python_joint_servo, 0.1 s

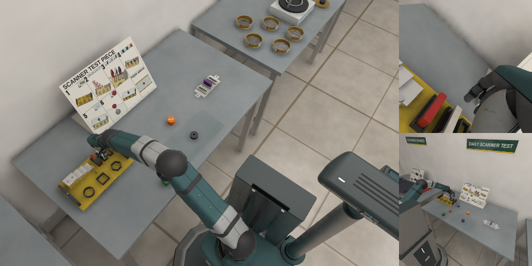R joints 91 49 76 18 0, 64 -708 68, 0 0 -100, -1 -100 0, 43, tips 15 7 124, 15 87 126, 6 43 74. Torso joints 572. Base. Camera 362 8 1301, -45 -29 -85, -61 79 5
arm.servo_j([1.586, 0.860, 1.320, 0.313, -0.004])
arm.gripper.move(0.043)
arm.move_thumb(0.015, 0.007, 0.124)
arm.move_index(0.015, 0.087, 0.126)
arm.move_middle(0.006, 0.043, 0.074)
torso.move(0.572)
base.move(0.000, 0.000, 0.000)

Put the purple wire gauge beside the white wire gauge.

arm.servo_j([1.583, 0.779, 1.416, 0.303, -0.001])
arm.move_index(0.015, 0.087, 0.125)
arm.move_middle(0.006, 0.043, 0.075)
